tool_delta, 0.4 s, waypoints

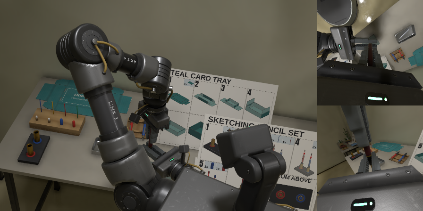R 50 1027 989, -72 0 69, 69 1 72, 10. L 59 974 981, 0 100 -1, -55 1 84, 13. Base. Camera 1950, 6 65 76, 100 -9 0

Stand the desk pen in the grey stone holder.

R500500500500500500524 L499500500500500500496
